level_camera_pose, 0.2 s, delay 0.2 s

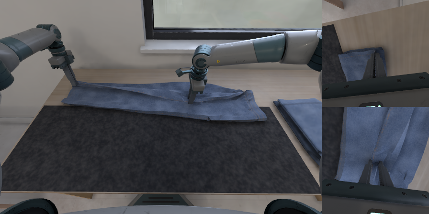R 159 538 475, 0 100 5, 1 -5 100, 22. L -500 522 587, 0 99 -17, 0 17 99, 3. Base. Head 0 52. Camera 558, 0 79 62, 100 0 0
R540635369500600505501495600022 L375631397500599483500517599003 B500500500 E500500

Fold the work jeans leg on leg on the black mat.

R540635367500600505501495600019 L375631397500599483500517599005
